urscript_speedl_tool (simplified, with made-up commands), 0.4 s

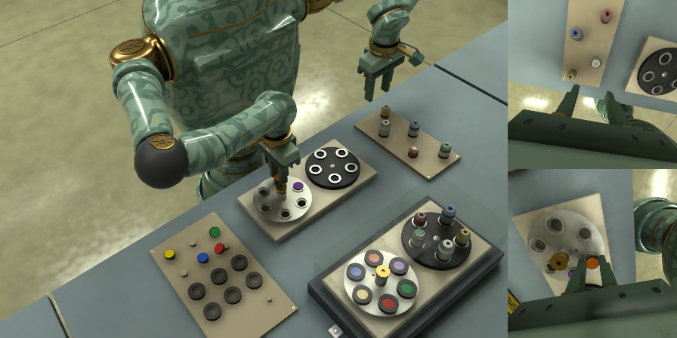R -11 856 747, 0 100 0, -58 0 81, 24. L 248 779 945, 0 100 0, -81 0 -59, 47. Camera 1764, -6 74 67, 100 8 0

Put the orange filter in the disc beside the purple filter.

right: speedl(in_tool([0.002, 0.000, 0.007, 0.00, 0.00, 0.00]), a=5)
right: rq_move(204)
left: speedl(in_tool([0.000, 0.000, 0.000, 0.00, 0.00, 0.00]), a=5)
left: rq_move(145)
